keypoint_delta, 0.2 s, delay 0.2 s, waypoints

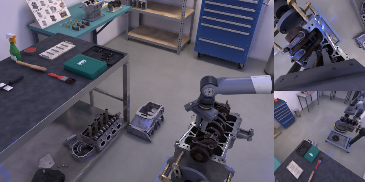R 302 847 879, 0 100 0, -61 0 80, 22. Base. Camera 1864, 1 60 80, 100 -2 0

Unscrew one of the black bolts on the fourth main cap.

R500500500487500518514500483 B500500500
